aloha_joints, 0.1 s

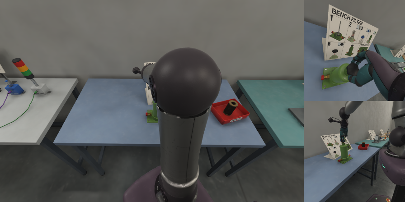R joints -2 11 -17 112 -39 37 75, 476 -177 219, 1 1 -100, 47 -88 -1, 41, tips 14 18 124, 25 74 126, 5 75 125, -10 42 56, -22 42 51. Torso joints 717. Base. Camera 12 116 742, 60 -32 -73, -47 -88 0
[-0.029, 0.189, -0.305, 1.962, -0.680, 0.646, 1.306, 0.43, 0.014, 0.018, 0.124, 0.025, 0.074, 0.126, 0.005, 0.075, 0.125, -0.010, 0.042, 0.056, -0.022, 0.042, 0.051, 0.717, 0.000, 0.000, 0.000]

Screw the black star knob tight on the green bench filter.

[-0.171, 0.324, -0.398, 1.804, -0.613, 0.998, 1.704, 0.27, 0.019, 0.056, 0.112, 0.022, 0.053, 0.120, 0.005, 0.056, 0.119, -0.010, 0.042, 0.056, -0.021, 0.041, 0.052, 0.716, 0.000, 0.000, 0.000]
